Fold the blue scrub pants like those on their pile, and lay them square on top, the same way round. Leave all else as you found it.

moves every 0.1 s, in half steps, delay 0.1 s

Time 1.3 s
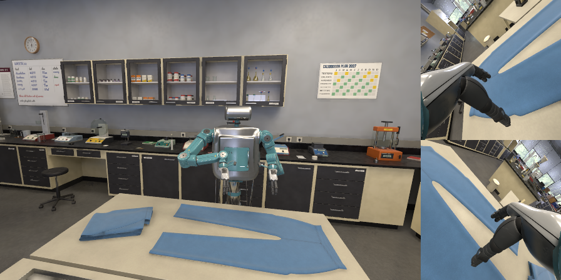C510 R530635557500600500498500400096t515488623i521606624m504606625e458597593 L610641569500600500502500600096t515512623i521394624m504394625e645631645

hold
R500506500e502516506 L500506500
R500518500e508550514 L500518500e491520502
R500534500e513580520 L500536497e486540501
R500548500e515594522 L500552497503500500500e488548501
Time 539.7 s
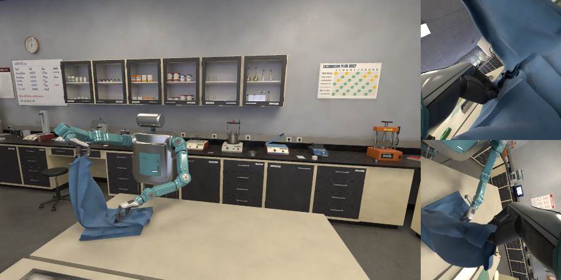C510 R313582534515590459596496527001t515536625i522552626m505553627e293561608 L365672522462586466564552557000t513455623i521452625m503453624e452636599

L478502485m502507496
L478502485497500502500
L478500482
L478502482
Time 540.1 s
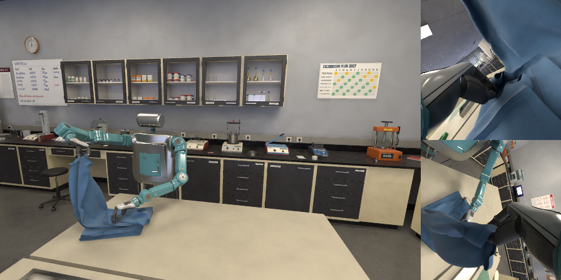C510 R313582534515590459596496527001t515536625i522552626m505553627e293561608 L360673519460584464563554556000t513455623i521451625m503453624e447635596

L475502479498500501500
L473504478
L471502477
L470502475
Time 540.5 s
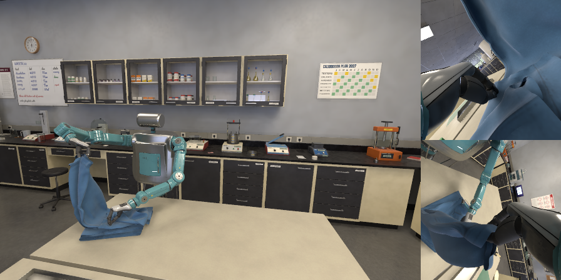C510 R313582534515590459596496527001t515536625i522552626m505553627e293561608 L354673514459584464563555556000t513455623i521451625m503453624e440631592

L470502475
L471502480
L478500482
L484496487
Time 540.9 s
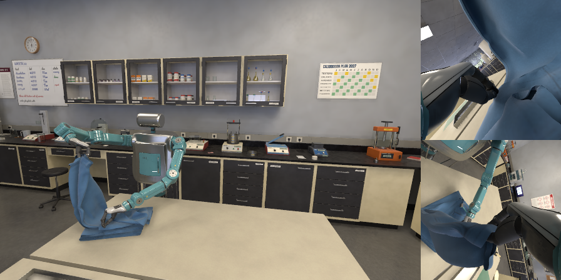C510 R313582534515590459596496527001t515536625i522552626m505553627e293561608 L349674510459584464563555556000t513455623i521451625m503453624e434625588

L488492491502498499500
L489484496
L492476499503500498500
L493466498
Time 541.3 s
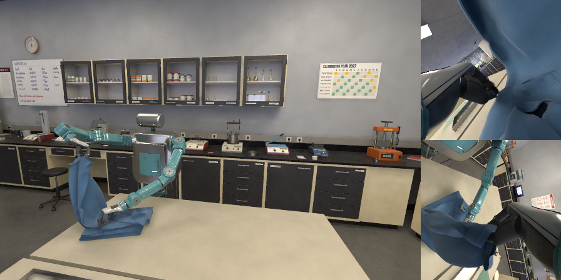C510 R313582534515590459596496527001t515536625i522552626m505553627e293561608 L346672508460584464562554557000t513455623i521451625m503453624e430622586

L496464498502500496500
L499478498
L500492500500500500500
Lt505478490i498517492m502505497
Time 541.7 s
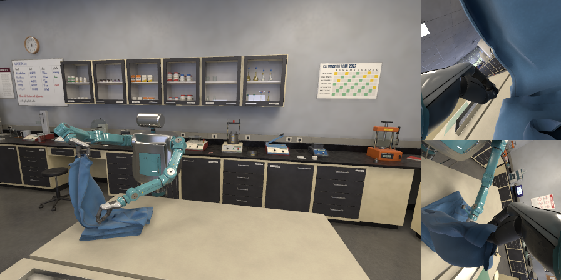C510 R313582534515590459596496527001t515536625i522552626m505553627e293561608 L345666508462586465564552557000t513455623i521451625m503453624e430622586

hold
Lm501505496
Lt504481491i498515492m500505496
Lt502489495i499509496m500502498
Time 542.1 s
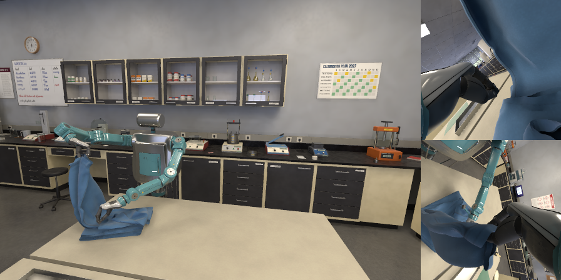C510 R313582534515590459596496527001t515536625i522552626m505553627e293561608 L345666508461585465563552557000t514455623i522451625m504452625e431623586

Lt502496498i500505498m501500500
Lt501503500i501501500m500498501
L501498502t500504500i500499500m499498501
L502490506502500499500t500509501i500493501m499491502
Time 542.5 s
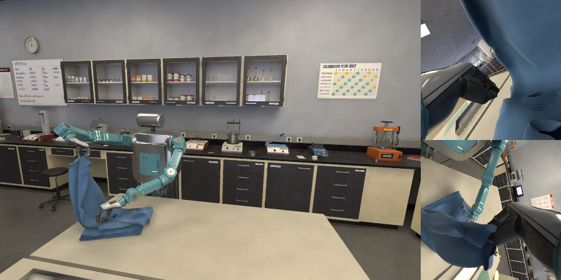C510 R313582534515590459596496527001t515536625i522552626m505553627e293561608 L345666508461585465563552557000t514457623i523449626m504451625e431623586

L507482509505498496500t500518501i501485502m499481503
L509476511505496496500t500521501i500480501m500481501
L510474513503496495500t500516500i499487499m501488499
L511474517505498493500i499489499m501492499
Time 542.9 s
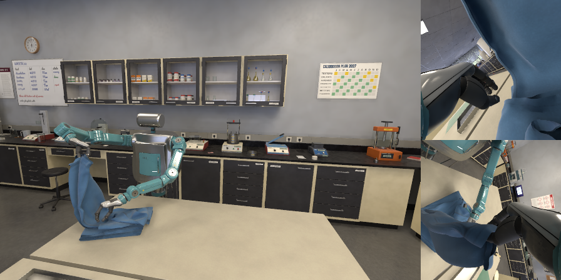C510 R313582534515590459596496527001t515536625i522552626m505553627e293561608 L347662510464587467564549559026t514475624i523434627m503433627e434625588

L513474520505496493500t501503500i499495499m501496499
L515476522506496495500
L516480523506496495500
L517486528507496492500t501499501
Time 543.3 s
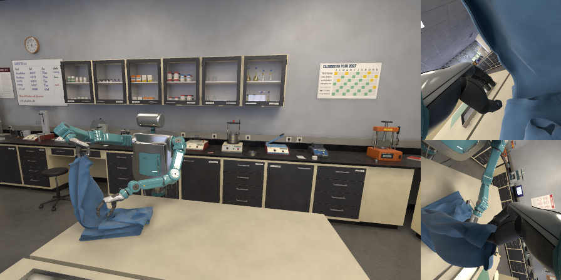C510 R313582534515590459596496527001t515536625i522552626m505553627e293561608 L349657514468589469564545562037t514480624i522427626m504428626e437627589

L518494532510494490500
L520498538513492490500
L523500545514490489500
L527502550516490488500
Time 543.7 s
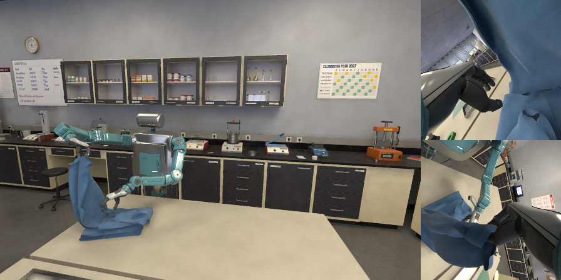C510 R313582534515590459596496527001t515536625i522552626m505553627e293561608 L354656522476594475563535569037t515479625i522427626m504427625e441630591

L527504553516490488500
L527506553516488488500
L523506548514488486500e509504505
L519506541514490486500
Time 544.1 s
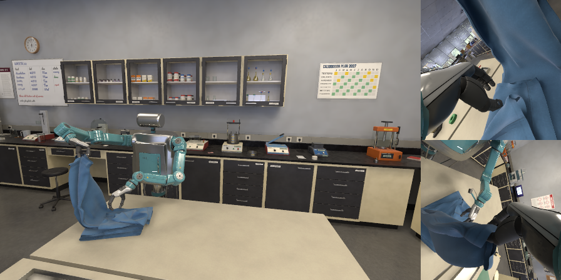C510 R313582534515590459596496527001t515536625i522552626m505553627e293561608 L360656532485597482560523576036t515479625i522427626m504427625e443632593

L515506532514492489500
L509510521511494491500
L504514512509496493500
L503520508506498495500
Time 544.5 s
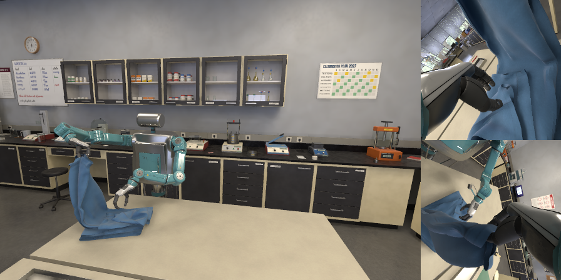C510 R313582534515590459596496527001t515536625i522552626m505553627e293561608 L363658539493599491557511582036t515479625i522427626m504427625e444632594

L504522505503500498500
L504526505503500498500
L504528505503500498500
L501530504503500498500
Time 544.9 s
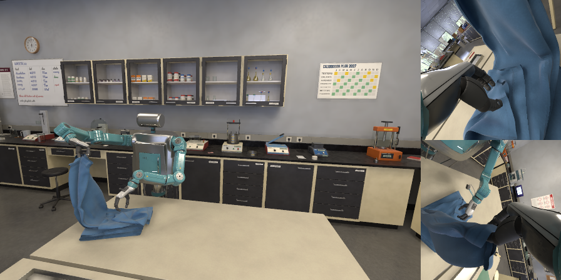C510 R313582534515590459596496527001t515536625i522552626m505553627e293561608 L364663540497600495556506582036t515479625i522427626m504427625e443634595

L501530502
L501526502502500499500
L501520502
hold
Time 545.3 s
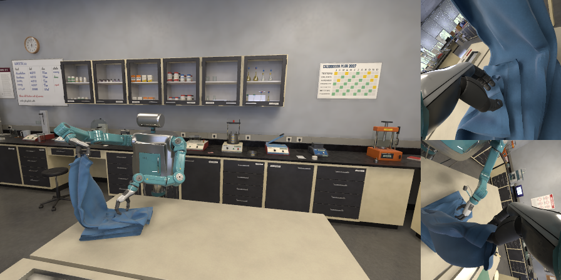C510 R313582534515590459596496527001t515536625i522552626m505553627e293561608 L365669541498600496556505583036t515479625i522427626m504427625e443635596

L500504500
hold
L500500500
hold
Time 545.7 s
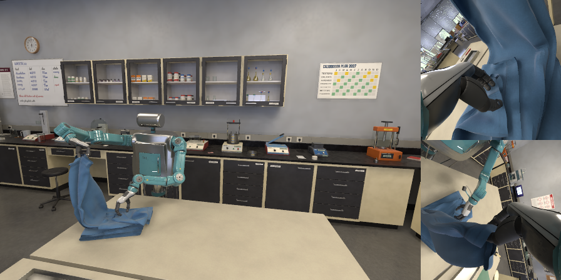C510 R313582534515590459596496527001t515536625i522552626m505553627e293561608 L365670541498600496556504583036t515479625i522427626m504427625e443635597

hold
hold
L500498500
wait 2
L502502499t500498500i500502500m500502500
L503504498t500494500i500506500m500505500
L503504498m500505500
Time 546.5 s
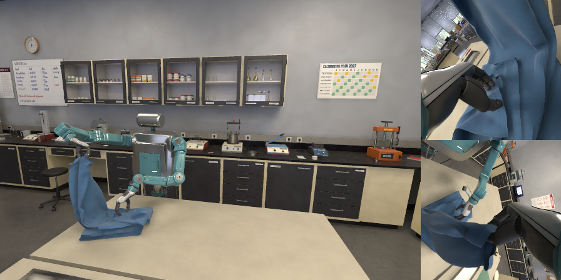C510 R313582534515590459596496527001t515536625i522552626m505553627e293561608 L365670541498600496556504583036t515479625i522427626m504428625e443635596

L503504498t500494500i500506500m500505500
Lt500495500i500506500m500505500
Lt500495500i500506500m500505500
Lt500495500i500507500m500506500
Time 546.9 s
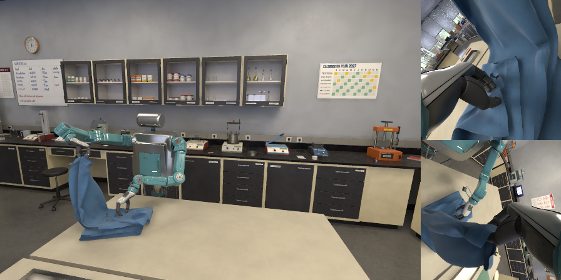C510 R313582534515590459596496527001t515536625i522552626m505553627e293561608 L365671540498600496556504583021t515471625i522435626m504435626e443635597

Lt500495500i499507500m500506500
Lt500495500i499507500m500506500
Lt500494500i500507500m500506500
Lt500494499i500507499m500506499
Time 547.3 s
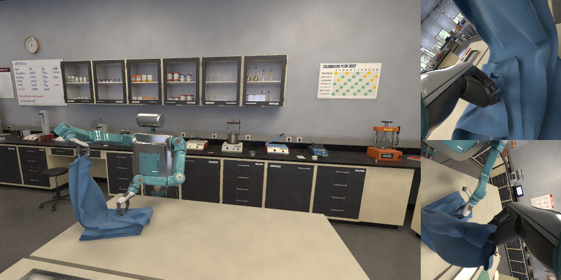C510 R313582534515590459596496527001t515536625i522552626m505553627e293561608 L365671540498600496556504583010t516466625i521442626m504441626e444635597

Lt500494500i500507499m500506500
Lt499494500i500507499m500506500
Lm500505500
Lt500493499m500507499
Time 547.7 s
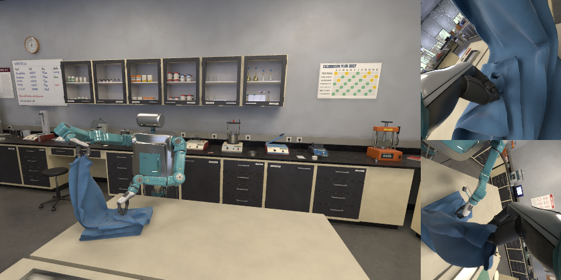C510 R313582534515590459596496527001t515536625i522552626m505553627e293561608 L365671540498600496556504583000t515462625i521448626m504447626e444635597

Lt501486495i499509496m500505497
L499492498t503475489i497516493m501508495
L498484494497500502500t504466484i496522489m501510493
L497476490495500504500t504468485i495521490m501510494
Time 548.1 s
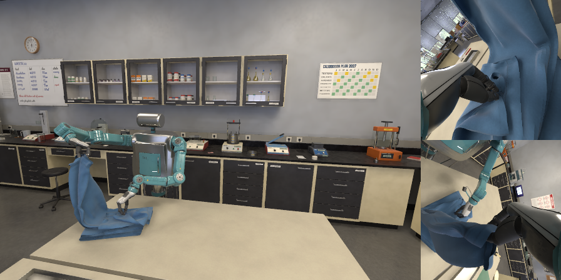C510 R313582534515590459596496527001t515536625i522552626m505553627e293561608 L365670540498600496556504583000t514461625i524449626m504450626e443635596

L497474487494500505500i493515493
L495474484494500505500i496515493
L495476481494500505500i497517491
L493478478492500506500
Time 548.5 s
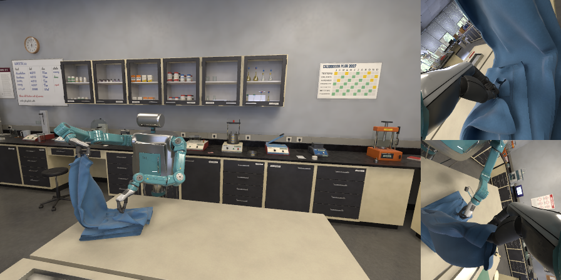C510 R313582534515590459596496527001t515536625i522552626m505553627e293561608 L364665537494599492556510582000t511455623i522454624m501449625e443633595

L493480475491500507500
L493484472489500506500i498515492
L492488471491500505500
L491490472492500503500
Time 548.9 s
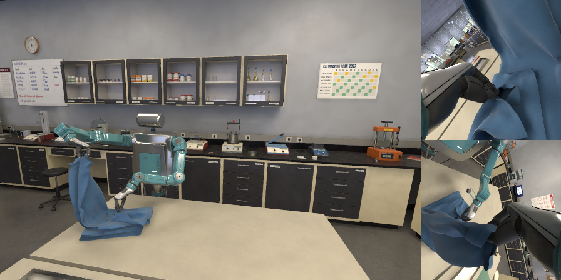C510 R313582534515590459596496527001t515536625i522552626m505553627e293561608 L362661531490598485556518581000t511455623i521455624m501448626e442632594

L491492476494500505500
L496496488
hold
L500500500
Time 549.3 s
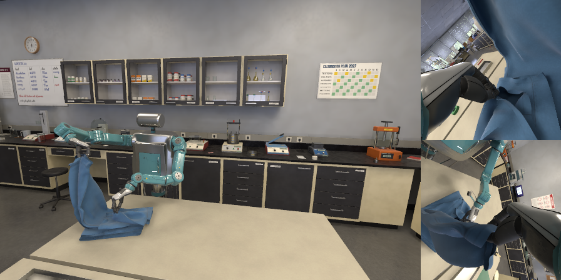C510 R313582534515590459596496527001t515536625i522552626m505553627e293561608 L361660527488598482555522581000t511455623i521455624m501448626e441632593

hold
L500500500
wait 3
L498502491498500501500
L495504484497500502500
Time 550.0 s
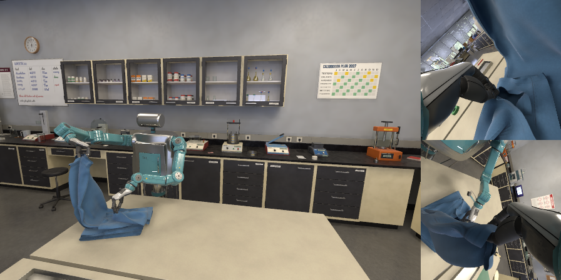C510 R313582534515590459596496527001t515536625i522552626m505553627e293561608 L361660527487598482555522581000t511455623i521455624m501448626e441632593

L494506479497500502500
L491508476494500502500
L490510475492500503500
L490512475494500505500
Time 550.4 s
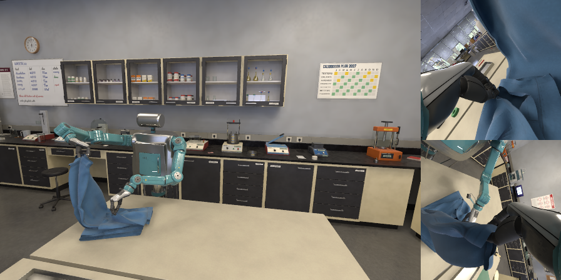C510 R313582534515590459596496527001t515536625i522552626m505553627e293561608 L359661522486597479555525580000t511455623i521455624m501448626e439631592

L490514475494500505500
L490514475492500506500
L489516476494500505500
L490518477495498504500
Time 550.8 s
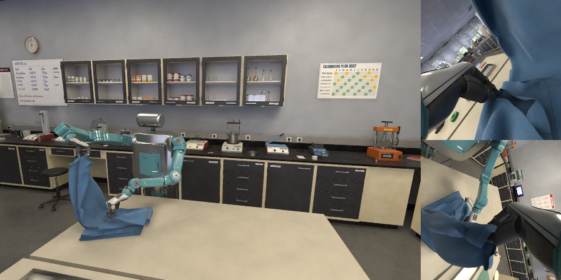C510 R313582534515590459596496527001t515536625i522552626m505553627e293561608 L357664517483595475554531578000t511455623i521455624m501448626e437631592

L491520479494498502500
L491522482494500502500
L492522483
L493520485497500502500
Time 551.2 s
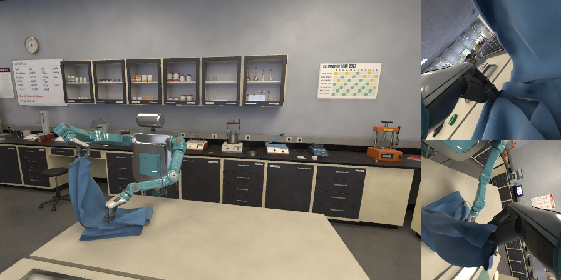C510 R313582534515590459596496527001t515536625i522552626m505553627e293561608 L355668512481594471553535577000t511455623i521455624m501448626e432630592

L493518491497500502500
L495516494497500502500
hold
L499504498
